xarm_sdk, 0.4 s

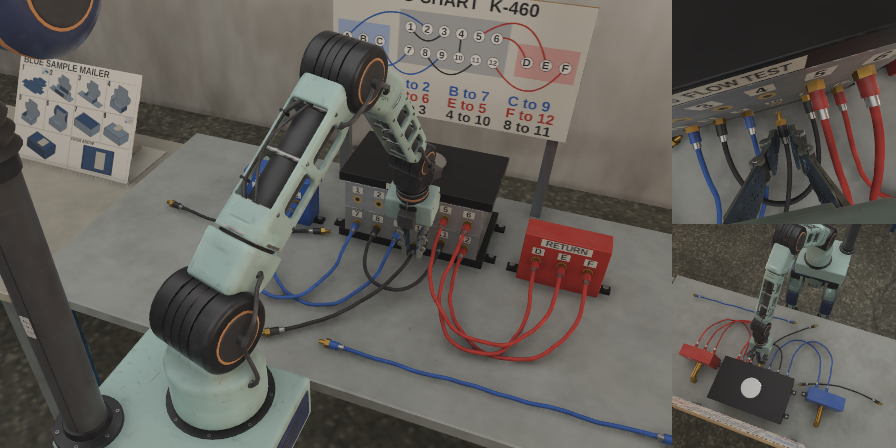R 616 -119 914, 27 0 -96, -1 -100 0, 18. Base. Camera -427 -351 1782, 74 29 -61, 37 -93 0
arm.set_servo_cartesian([616.0, -119.1, 913.7, -179.9, -15.4, -0.6])
arm.set_gripper_position(110)
base.move(0.0, 0.0, 0.0)

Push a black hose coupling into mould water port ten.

arm.set_servo_cartesian([622.2, -119.4, 913.3, -179.9, -15.4, -0.1])
arm.set_gripper_position(0)
base.move(-0.1, 0.1, 0.0)
